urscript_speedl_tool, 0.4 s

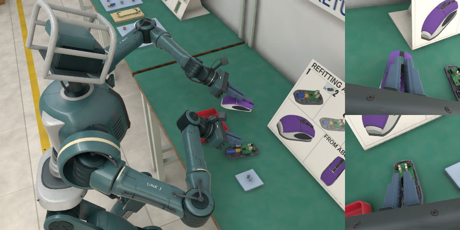R 170 914 861, 81 58 10, 13 0 -99, 6. L 203 868 1050, 82 55 -18, -22 1 -98, 8. Base. Camera 978, -4 67 74, 100 6 0

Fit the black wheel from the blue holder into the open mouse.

speedl(in_tool([0.053, 0.000, 0.076, 0.00, 0.02, 0.01]), a=5) # right
rq_move(255) # right
speedl(in_tool([0.000, 0.000, 0.000, 0.00, 0.00, 0.00]), a=5) # left
rq_move(254) # left
set_base([0.000, 0.000, 0.000])
